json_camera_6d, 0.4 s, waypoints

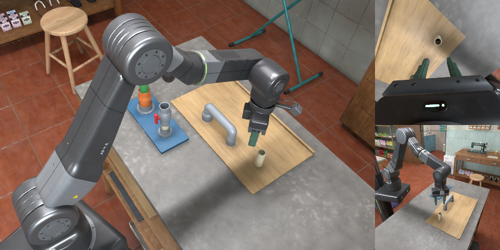R 194 29 1037, -3 63 77, -23 75 -62, 48. Base. Camera 958, 3 -63 -77
{"arm": {"position": [0.194, 0.029, 1.037], "rotation": [0.974, 0.195, -0.118, -0.225, 0.748, -0.625], "gripper": 0.048}, "base": [0.000, 0.000, 0.000]}

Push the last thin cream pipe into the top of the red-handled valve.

{"arm": {"position": [0.231, 0.059, 1.052], "rotation": [0.974, 0.192, -0.122, -0.226, 0.748, -0.624], "gripper": 0.048}, "base": [0.000, 0.000, 0.000]}
